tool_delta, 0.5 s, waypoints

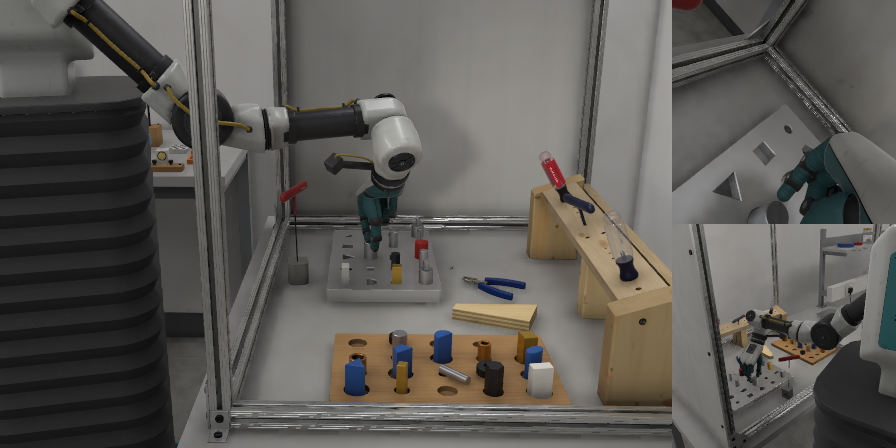R 61 478 1333, 1 100 0, -23 1 97, 16, tips 15 26 124, 15 69 125, 6 43 73, -10 40 65, -21 39 59. Base. Camera 1315, 0 32 95, 100 1 0

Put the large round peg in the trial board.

R509461460500500516502t500498500i500499500m500500501r500500500l501500500 B500500500
